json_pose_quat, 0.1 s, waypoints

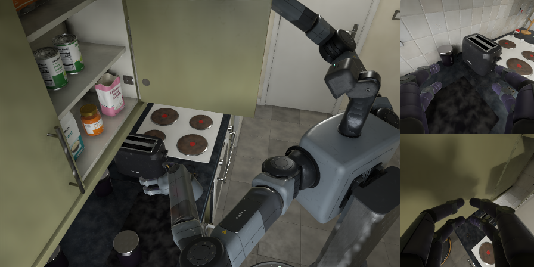R 652 144 776, -13 81 -58, 99 15 0, 9, tips 22 -14 176, 22 14 176, -22 15 176, -22 -15 176. L 526 448 280, 85 13 -51, 15 -99 0, 116, tips 22 68 176, 22 -68 176, -22 -68 176, -22 68 176. Camera -301 740 1278, 64 -39 -66, -52 -85 0
{"right": {"position": [0.652, 0.144, 0.776], "rotation": [0.350, -0.578, -0.674, -0.299], "gripper": 0.009, "thumb": [0.022, -0.014, 0.176], "index": [0.022, 0.014, 0.176], "middle": [-0.022, 0.015, 0.176], "ring": [-0.022, -0.015, 0.176]}, "left": {"position": [0.526, 0.448, 0.280], "rotation": [0.037, -0.866, -0.064, -0.494], "gripper": 0.116, "thumb": [0.022, 0.068, 0.176], "index": [0.022, -0.068, 0.176], "middle": [-0.022, -0.068, 0.176], "ring": [-0.022, 0.068, 0.176]}}

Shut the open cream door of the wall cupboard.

{"right": {"position": [0.638, 0.158, 0.775], "rotation": [0.347, -0.577, -0.676, -0.299], "gripper": 0.010, "index": [0.022, 0.015, 0.176]}, "left": {"position": [0.511, 0.451, 0.261], "rotation": [0.039, -0.866, -0.068, -0.494], "gripper": 0.117, "thumb": [0.022, 0.069, 0.176]}}
